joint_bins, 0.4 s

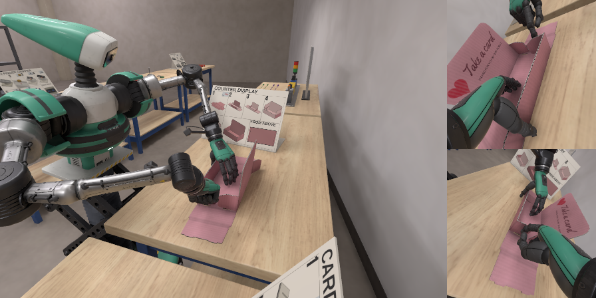R joints 85 48 -79 86 112 -69 -55, 525 -140 45, -3 0 -100, 5 100 0, 0, tips 33 78 95, 29 109 121, 5 40 64, -10 37 59, -22 37 55. L joints 118 50 -124 114 74 -34 30, 499 106 17, 1 2 -100, -75 66 1, 96, tips 15 8 123, 21 -106 124, 4 -106 125, -13 -107 122, -28 -103 103. Torso joints 225. Base. Camera 771 -630 497, -30 85 -43, 95 32 -1

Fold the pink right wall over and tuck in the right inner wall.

118 164 134 131 138 141 116 0 128 128 128 128 129 128 128 128 128 128 128 128 128 128 128 128 128 128 128 128 128 128 224 128 128 128 128 128 128 128 128 128 128 128 128 128 128 128 128 128 128 128
